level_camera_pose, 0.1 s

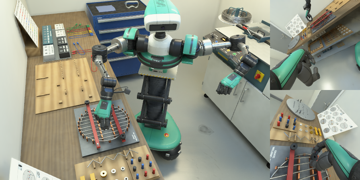R -130 851 774, 0 100 -1, -22 -1 -98, 22, tips 16 27 125, 23 63 125, 7 65 125, -10 43 56, -22 42 51. L 510 800 973, 0 100 -1, 88 1 48, 5, tips 18 -32 106, 18 -61 108, 6 -44 74, -10 -41 66, -22 -39 59. Base. Camera 965, 1 63 78, 100 -1 0
R468713443500600499478499402022t500500500i500500500m500500500r500500500l500500500 L628700493500600499588501548005t500500500i500500500m500500500r500500500l500500500 B500500500

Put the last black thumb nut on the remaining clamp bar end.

R468713443500600499478499402007t501511498i499495498m500495498r499500501 L628700493499600499588501548006t500501500i500501500l500500499 B510519469
